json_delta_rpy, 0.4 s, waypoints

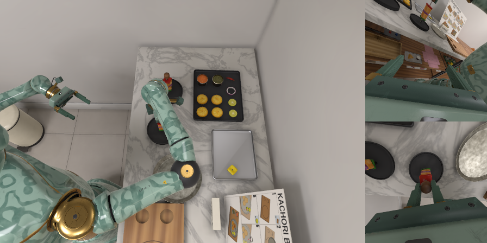R 510 -236 156, 0 -1 -100, -74 -67 0, 25. L 415 149 68, -3 -94 -33, -92 -10 39, 110. Base. Camera 182 -487 1039, 36 16 -92, 43 -90 1

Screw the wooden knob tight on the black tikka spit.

{"right": {"position": {"x": -0.4, "y": -0.4, "z": -2.6}, "rotation": {"roll": 0.0, "pitch": 0.2, "yaw": -49.1}, "grip": 0.20}, "left": {"position": {"x": 0.2, "y": -0.1, "z": 0.1}}, "base": {"forward": 0.0, "left": -0.1, "turn_left": 0.0}}
